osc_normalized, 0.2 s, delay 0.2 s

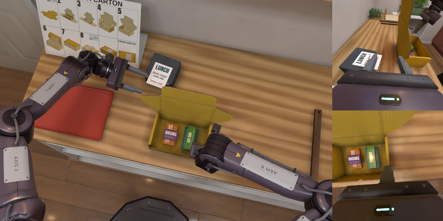R 443 -149 997, 34 -3 -94, -1 -100 3, 0. L 631 137 1026, -1 -93 -38, -100 1 0, 60. Base. Camera 217 -53 2023, 31 7 -95, 22 -98 0

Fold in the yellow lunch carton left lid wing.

[-0.001, 0.004, 0.000, 0.000, 0.000, 0.000, 1.00, -0.002, -0.005, -0.001, 0.000, 0.000, 0.000, -0.09, 0.000, 0.000, 0.000]
